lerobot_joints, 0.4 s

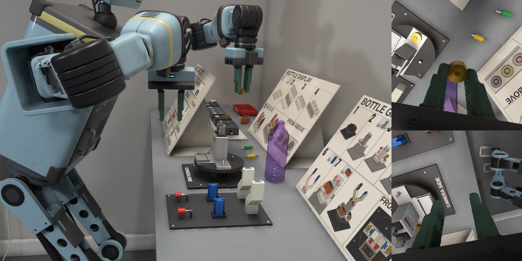R joints 126 59 -78 134 111 -96 -21, 343 -218 202, -2 8 -100, -99 -16 0, 33. L joints 130 9 -84 74 102 -101 13, 528 9 242, 0 0 -100, 81 59 0, 22. Torso joints 417. Base. Camera 477 -1110 425, -7 96 -28, 100 9 3
{"right_j1.pos": 126.4, "right_j2.pos": 59.0, "right_j3.pos": -78.5, "right_j4.pos": 134.0, "right_j5.pos": 110.7, "right_j6.pos": -96.3, "right_j7.pos": -21.4, "right_grip.pos": 30, "left_j1.pos": 129.8, "left_j2.pos": 8.8, "left_j3.pos": -84.4, "left_j4.pos": 73.8, "left_j5.pos": 101.6, "left_j6.pos": -101.3, "left_j7.pos": 13.1, "left_grip.pos": 20, "t1.pos": 417.0, "forward.pos": 0.0, "left.pos": 0.0, "turn_left.pos": 0.0}

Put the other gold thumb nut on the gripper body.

{"right_j1.pos": 126.4, "right_j2.pos": 59.0, "right_j3.pos": -78.5, "right_j4.pos": 133.9, "right_j5.pos": 110.7, "right_j6.pos": -96.3, "right_j7.pos": -21.3, "right_grip.pos": 30, "left_j1.pos": 129.8, "left_j2.pos": 8.8, "left_j3.pos": -84.3, "left_j4.pos": 73.8, "left_j5.pos": 101.6, "left_j6.pos": -101.3, "left_j7.pos": 13.0, "left_grip.pos": 0, "t1.pos": 417.0, "forward.pos": -30.6, "left.pos": -54.6, "turn_left.pos": -0.1}
